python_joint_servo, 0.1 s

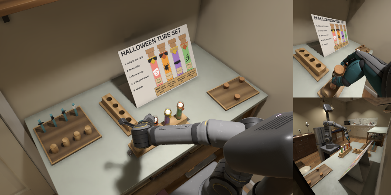R joints -19 -8 22 123 -50 67 148, 408 120 169, 49 10 -86, 26 -97 3, 29, tips 13 11 104, 13 67 105, 6 36 62. Torso joints 503. Base. Camera -71 432 960, 55 -39 -74, -58 -82 0
arm.servo_j([-0.338, -0.133, 0.378, 2.149, -0.865, 1.171, 2.576])
arm.gripper.move(0.029)
arm.move_thumb(0.013, 0.011, 0.104)
arm.move_index(0.013, 0.067, 0.105)
arm.move_middle(0.006, 0.036, 0.062)
torso.move(0.503)
base.move(0.000, 0.000, 0.000)

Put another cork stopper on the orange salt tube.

arm.servo_j([-0.326, -0.189, 0.354, 2.110, -0.824, 1.216, 2.493])
arm.move_thumb(0.012, 0.011, 0.104)
arm.move_middle(0.006, 0.037, 0.061)
